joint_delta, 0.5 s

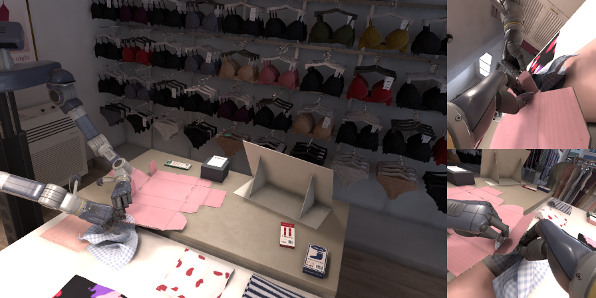R joints 26 64 -68 44 95 -47 -19, 688 -105 56, -6 45 -89, 91 39 14, 0, tips 13 45 123, 17 52 126, 4 48 124, -10 43 56, -22 42 51. L joints 7 40 -37 55 79 -28 -78, 677 -36 34, 54 -30 -78, -37 75 -55, 2, tips 14 -41 123, 24 -55 126, 6 -60 125, -10 -42 59, -21 -41 53. Torso joints 610. Base. Camera 1460 -783 820, -40 82 -41, 88 46 7

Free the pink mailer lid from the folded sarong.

R500508481501521507500500t505525487i503483493m500489493r500499501l500500500 L500500500496499498499538t502523502i499479498m501490500r500502508l501502506 T499 B500500500
